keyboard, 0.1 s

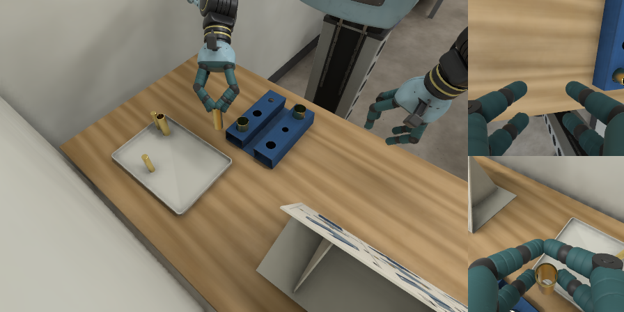R -56 415 418, -5 61 -79, -100 -1 6, 0, tips 18 -7 128, 19 4 127, -19 17 130, -19 -17 131. L 311 437 364, -20 97 16, -74 -26 62, 36, tips 19 27 132, 19 -26 131, -19 -26 131, -19 26 132. Base. Camera 594, -3 83 56, 100 3 0

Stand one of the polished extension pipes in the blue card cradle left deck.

R> d22 f1 s4 q3 L> x1
